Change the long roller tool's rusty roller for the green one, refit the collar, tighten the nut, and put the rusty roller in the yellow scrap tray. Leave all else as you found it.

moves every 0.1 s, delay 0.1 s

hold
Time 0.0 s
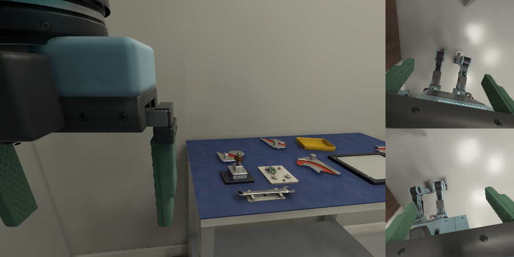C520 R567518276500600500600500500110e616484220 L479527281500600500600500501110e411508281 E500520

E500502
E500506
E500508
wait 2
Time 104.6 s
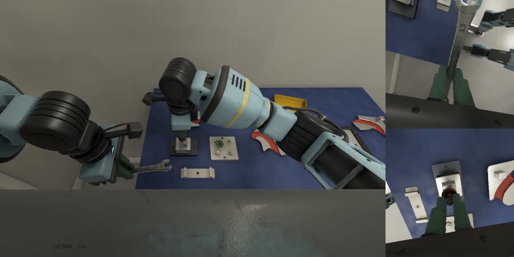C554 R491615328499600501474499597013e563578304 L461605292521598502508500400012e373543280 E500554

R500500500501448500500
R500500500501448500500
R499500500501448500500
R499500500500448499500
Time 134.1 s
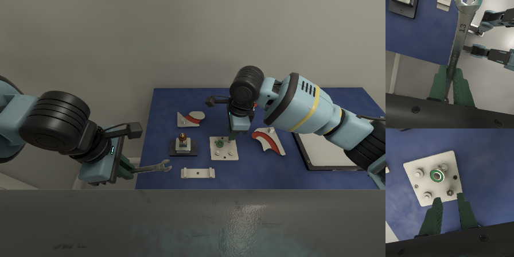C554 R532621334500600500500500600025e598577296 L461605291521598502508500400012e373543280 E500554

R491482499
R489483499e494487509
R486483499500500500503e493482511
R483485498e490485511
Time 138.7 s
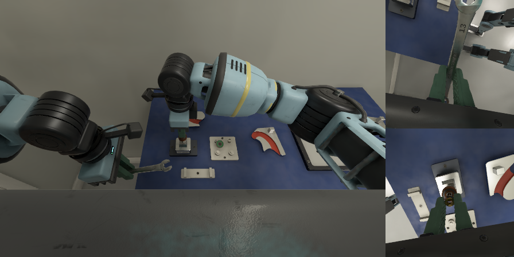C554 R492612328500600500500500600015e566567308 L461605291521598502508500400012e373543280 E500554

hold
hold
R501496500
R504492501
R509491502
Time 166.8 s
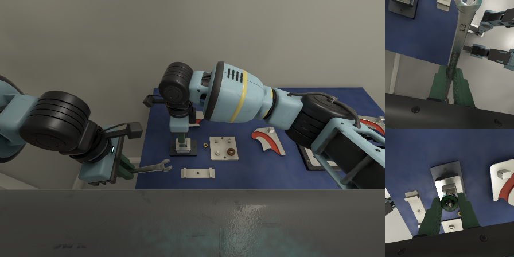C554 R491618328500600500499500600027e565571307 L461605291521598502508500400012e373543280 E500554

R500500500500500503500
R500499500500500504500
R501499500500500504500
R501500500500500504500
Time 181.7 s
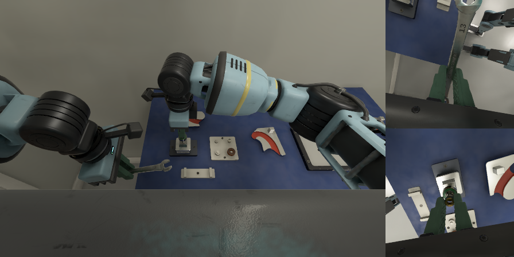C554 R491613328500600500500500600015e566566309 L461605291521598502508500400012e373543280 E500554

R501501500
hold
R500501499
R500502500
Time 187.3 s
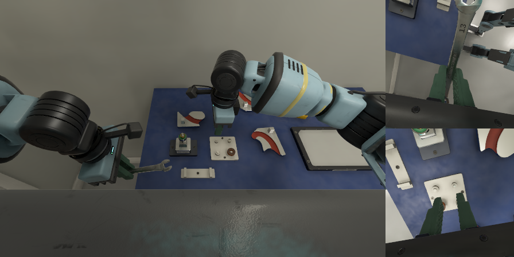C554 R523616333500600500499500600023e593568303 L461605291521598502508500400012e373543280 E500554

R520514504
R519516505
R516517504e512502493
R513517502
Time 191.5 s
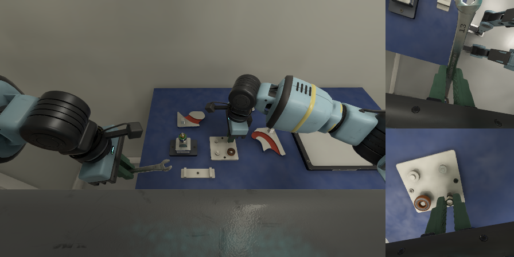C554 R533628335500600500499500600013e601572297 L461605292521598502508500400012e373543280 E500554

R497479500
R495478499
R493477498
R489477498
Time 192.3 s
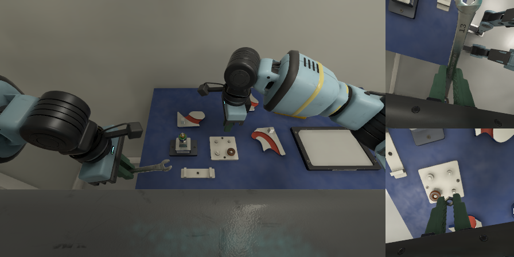C554 R524610333500600500499500600013e594565303 L461605292521598502508500400012e373543280 E500554

R474489497
R473492497
R473493497
R474496496
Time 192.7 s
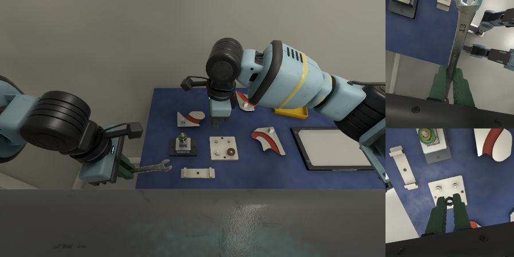C554 R514606332500600499499501600013e584563307 L461605292521598502508500400012e373543281 E500554

R474498495
R474499496501500500500
R475500496
R477502496
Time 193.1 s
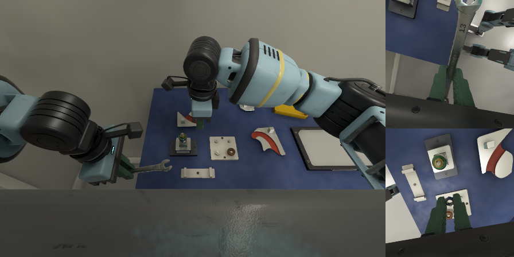C554 R501605330500600500499500600013e574563309 L461605292521598502508500400012e373543281 E500554

R478504496
R482506498
R486509499
R491511499
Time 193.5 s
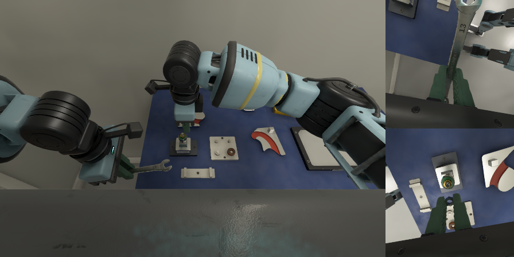C554 R494607328500600500499500600013e567564309 L461605292521598502508500400012e373543281 E500554

R496512499
R498509499
R499505499
R500503500
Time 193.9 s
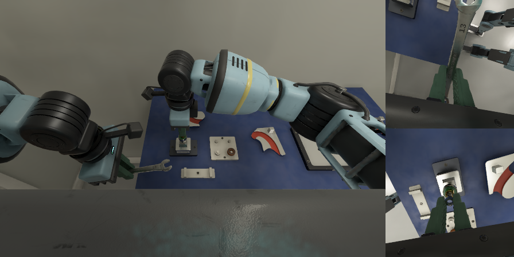C554 R492612328500600500499500600013e566566309 L461605292521598502508500400012e373543280 E500554

R500503500
hold
hold
hold
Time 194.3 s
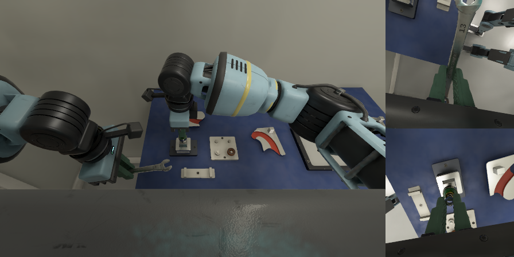C554 R492613328500600500499500600013e566567309 L461605292521598502508500400012e373543280 E500554

R500500500
R500501501
hold
R500501500
hold
R499502500
hold
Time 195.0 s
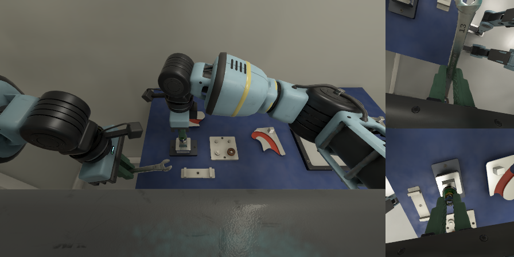C554 R491613328500600500499500600013e566567309 L461605292521598502508500400012e373543280 E500554

R500501500
R501501500
R500501499
R500501499
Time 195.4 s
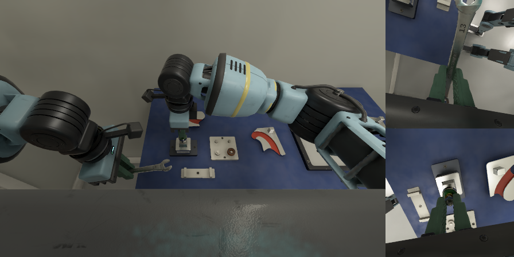C554 R492614328500600500499500600013e566567308 L461605292521598502508500400012e373543280 E500554

R500501500
R500502500
hold
R500501500
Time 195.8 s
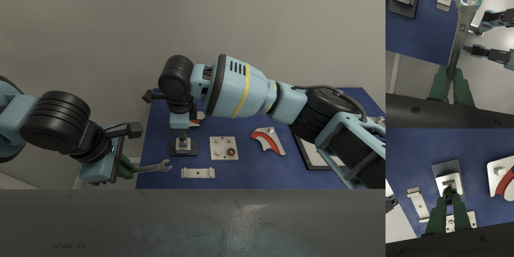C554 R491614328500600500499500600013e566567308 L461605292521598502508500400012e373543281 E500554

R500501500
hold
R500501500
hold
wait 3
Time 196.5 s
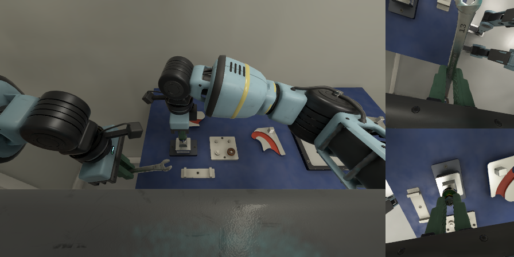C554 R491615328500600500499500600013e566568308 L461605292521598502508500400012e373543281 E500554

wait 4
R500501500500503500500
R500501500500509500500
R500501500500514500500
R500501500500516500500
R500501500500516500500
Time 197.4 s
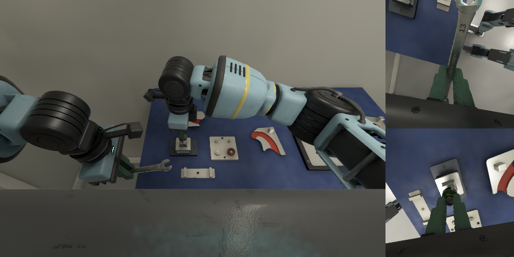C554 R492615328500600500517500599013e566569308 L461605292521598502508500400012e373543281 E500554

R500501500500516500500
R500501500500516500500
R500501500500515500500
R500501500500515500500
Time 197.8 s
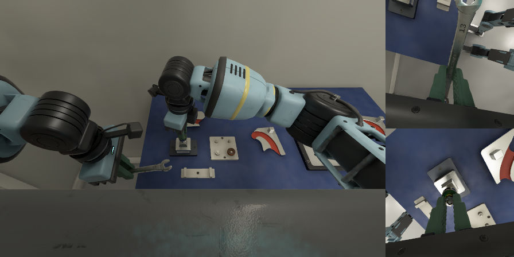C554 R492615328500600500539500592013e565570308 L461605292521598502508500400012e373543281 E500554

R500501500500516500500
R500501500500516500500
R500501500500516500500
R500501500500516500500
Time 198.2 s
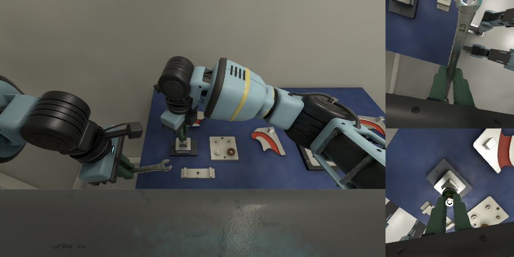C554 R492615328500600500559500581013e565572307 L461605292521598502508500400012e373543281 E500554

R500501500500516500500
R500501500500515500500
R500501500500515500500
R500501500500516500500
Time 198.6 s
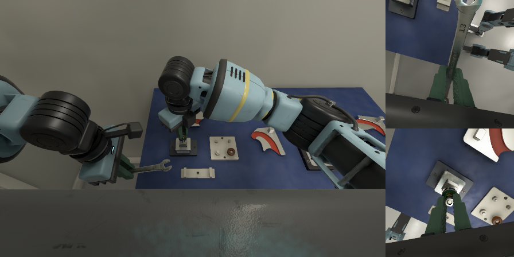C554 R492615328500600500576500565013e564573306 L461605292521598502508500400012e373543281 E500554

R500501500500516500500
R500501500500512500500
R500501500500506500500
hold
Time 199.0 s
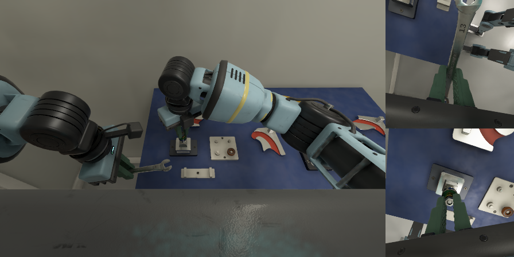C554 R492615328500600500586500552013e564575306 L461605292521598502508500400012e373543281 E500554

hold
R500501500500509500500
R500501500500524500500
R500501500500534500500
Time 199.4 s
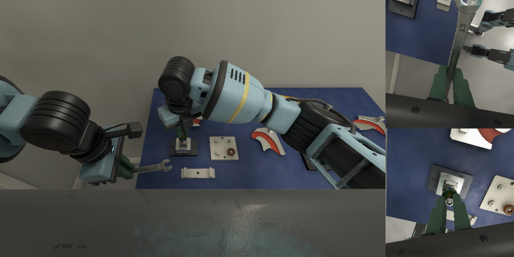C554 R492615328500600500593500537013e564576305 L461605292521598502508500400012e373543281 E500554

R500501500500537500500
R500501500500538500500
R500501500500539500500
R500501500500539500500
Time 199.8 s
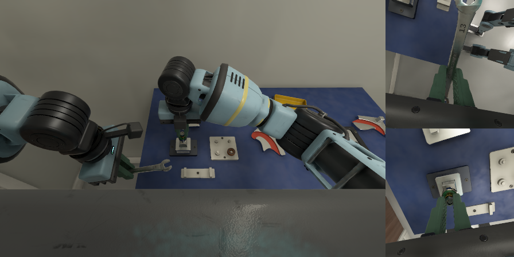C554 R492615328500600500599500488013e562580303 L461605292521598502508500400012e373543281 E500554

R500501500500538500500
R500501500500538500500
R500501500500538500500
R500501500500538500500
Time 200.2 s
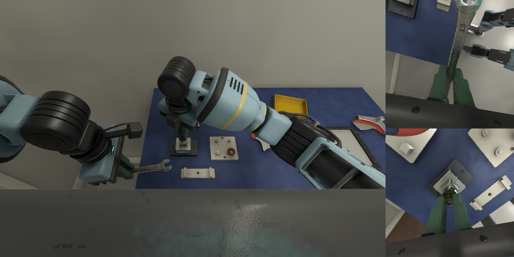C554 R492615328500600500573500431013e559585301 L461605292521598502508500400012e373543281 E500554

R500501500500538500500
R500501500500538500500
R500501500500535500500
R500501500500522500500
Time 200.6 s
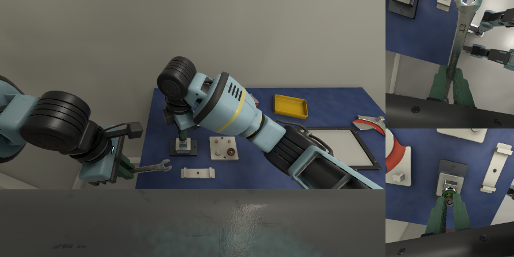C554 R492615328500600500531500405013e556589298 L461605292521598502508500400012e373543281 E500554

R500501500500508500500
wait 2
R500500500500500500514
R500500500500500500509
hold
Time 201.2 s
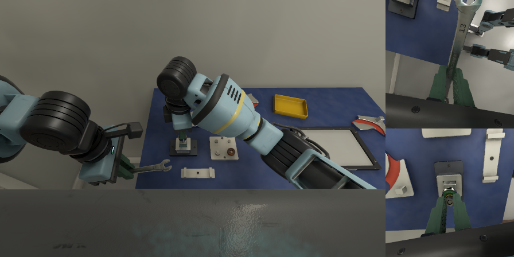C554 R492615328500600500518500402013e556589298 L461605292521598502508500400012e373543281 E500554

hold
hold
hold
hold
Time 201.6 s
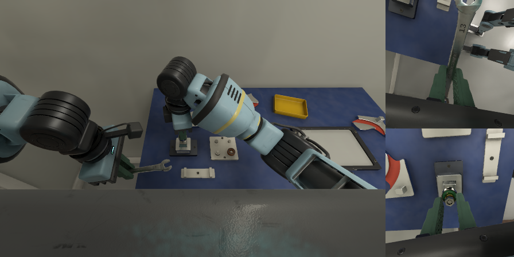C554 R492615328500600500518500402022e556589298 L461605292521598502508500400012e373543280 E500554

hold
R500500500500489500500
R500500500500469500500
R500500500500455500500
R500500500500451500500
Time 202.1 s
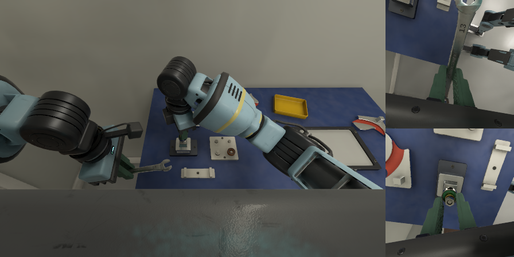C554 R492615328500600500555500416022e558587300 L461605292521598502508500400012e373543280 E500554

R500500500500450500500
R500500500500450500500
R500500500500451500500
R500500501499451500500
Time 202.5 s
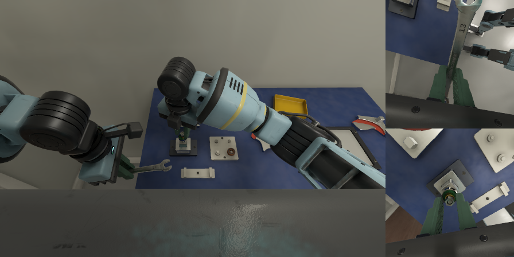C554 R492615328500600501599500485022e561582303 L461605292521598502508500400012e373543280 E500554

R500500500499450500500
R500500500500450500500
R500500500500451500500
R500500500500451500500
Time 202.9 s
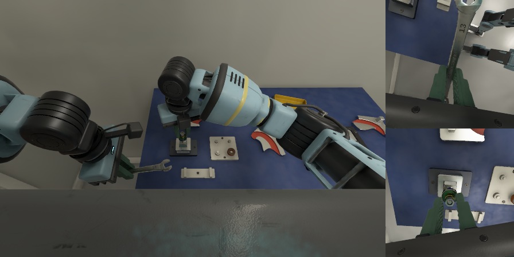C554 R491615328500600500587500548022e563577305 L461605292521598502508500400012e373543280 E500554

R501500500500450500500
R500500500500450500500
R500499500500450500500
R500500500500451500500
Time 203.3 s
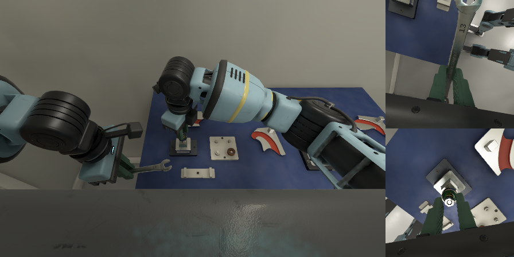C554 R491615328500600500531500595022e565573307 L461605292521598502508500400012e373543280 E500554

R500500500500451500500
R500500500500465500500
R501500500500485500500
hold
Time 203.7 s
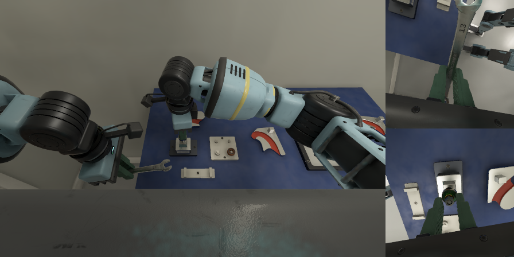C554 R492615328500600500481500598022e565570308 L461605292521598502508500400012e373543280 E500554

hold
hold
R499500500500501500494
hold
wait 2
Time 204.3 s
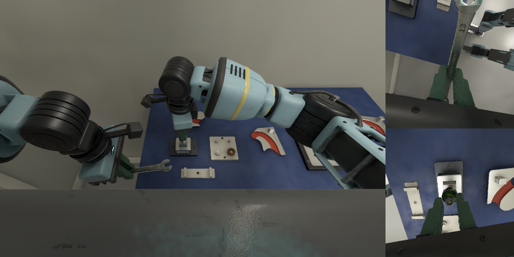C554 R491615328500600500482500598022e565570308 L461605292521598502508500400012e373543280 E500554

hold
R500500500500500500494
hold
hold
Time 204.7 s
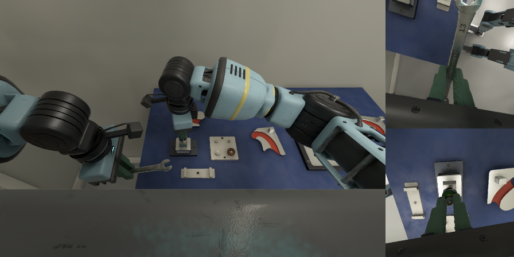C554 R491615328500600500482500598013e565570308 L461605292521598502508500400012e373543280 E500554

hold
R500500500500500500496
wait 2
R500500500500505500500
R500500500500519500500
R500500500500533500500
R500500500500539500500
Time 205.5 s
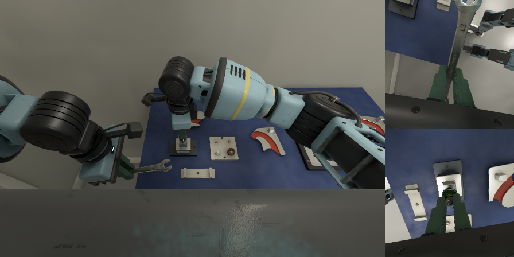C554 R491615328500600500501500600013e565572307 L461605292521598502508500400012e373543280 E500554

R500500500500540500500
R500500500500539500500
R500500500500539500500
R500500500500540500500
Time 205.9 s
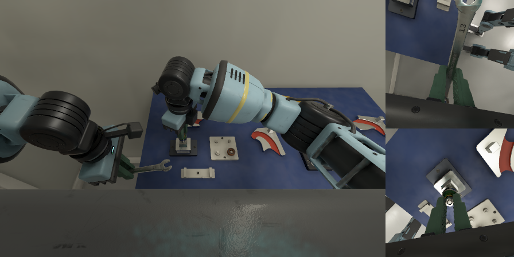C554 R492615328500600500557500582013e564576305 L461605292521598502508500400012e373543280 E500554

R500500500500540500500
R500500500500539500500
R500500500500539500500
R500500500500540500500
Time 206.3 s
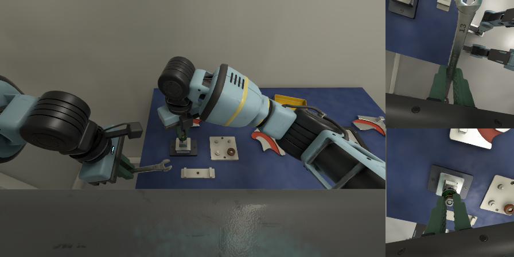C554 R492615328500600500596500529013e562580303 L461605292521598502508500400012e373543280 E500554

R500500500500540500500
R500500500500539500500
R500500500500539500500
R500500500500540500500
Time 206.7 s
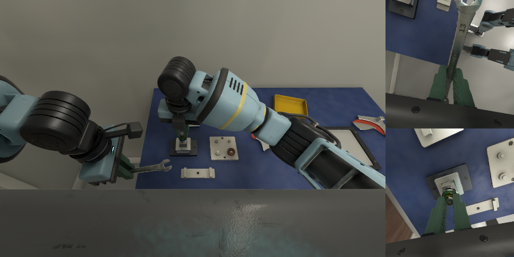C554 R492615328500600500595500470013e559585301 L461605292521598502508500400012e373543280 E500554

R500500500500540500500
R500500500501540500500
R500500500501539500500
R500500499500539500500
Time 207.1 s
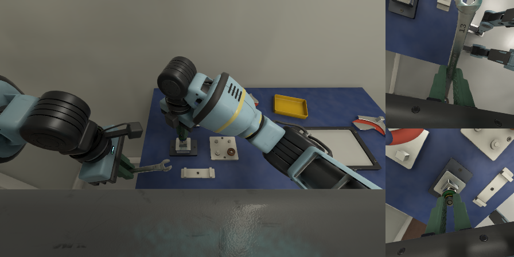C554 R492615328500600500561500421013e556590297 L461605292521598502508500400012e373543280 E500554

R500500500500540500500
R500500500500535500500
R501500500500520500500
hold
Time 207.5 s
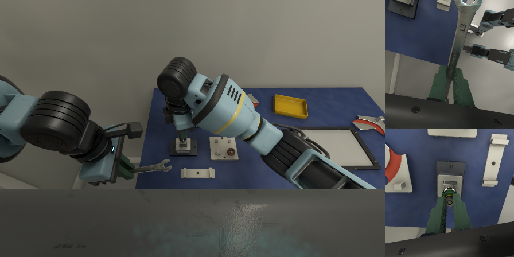C554 R492615328500600500520500402013e556590297 L461605292521598502508500400012e373543280 E500554

hold
R500500500500500500514
R500500500500500500509
hold
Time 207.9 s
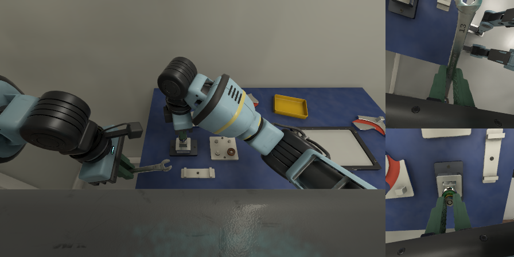C554 R492615328500600500518500402022e556590297 L461605292521598502508500400012e373543281 E500554

hold
hold
R500500500500494500500
R500500500500475500500
R500500500500458500500
